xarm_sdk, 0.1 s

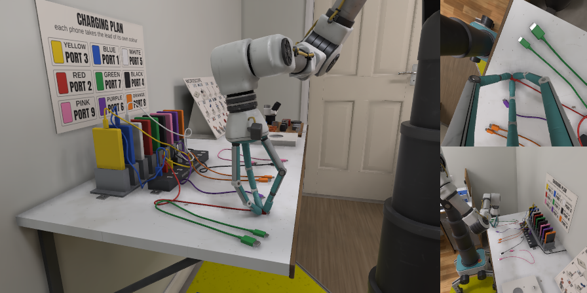R 307 20 15, -17 0 -98, 98 -7 -17, 9, tips 0 -13 200, 7 0 201, -11 2 202. Base. Camera 214 562 286, 30 -92 -25, -95 -30 -2
arm.set_servo_cartesian([306.9, 20.0, 15.3, -170.0, 0.5, 86.1])
arm.set_gripper_position(42)
arm.move_thumb(0.0, -13.4, 199.6)
arm.move_index(7.3, 0.1, 201.3)
arm.move_middle(-11.4, 2.3, 201.7)
base.move(0.0, 0.0, 0.0)

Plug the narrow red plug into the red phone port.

arm.set_servo_cartesian([306.1, 19.8, 14.0, -169.9, 0.6, 86.1])
arm.set_gripper_position(59)
arm.move_thumb(0.0, -12.5, 199.6)
arm.move_index(-8.7, 4.1, 194.3)
arm.move_middle(15.6, 0.3, 191.7)
base.move(-0.1, 0.0, 0.0)
